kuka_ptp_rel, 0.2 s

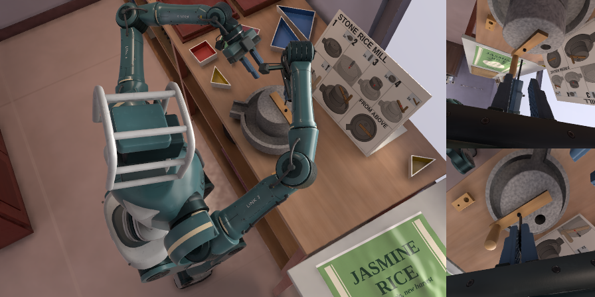R joints 116 1 -91 59 -65 100 -100, 487 41 1035, 0 6 -100, 34 94 6, 4. L joints 120 64 -99 108 -45 57 146, 451 149 1049, 23 -76 -61, 96 28 1, 26. Torso joints 255. Base. Camera 42 -441 2027, 17 39 -91, 87 -48 -4

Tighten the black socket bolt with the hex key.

R: PTP_REL {A1 -2.04, A2 10.04, A3 7.08, A4 11.29, A5 2.79, A6 -8.50, A7 -3.16}
R: GRIP(0.0)
L: PTP_REL {A1 0.86, A2 -6.92, A3 1.77, A4 -6.95, A5 5.49, A6 6.50, A7 -5.34}
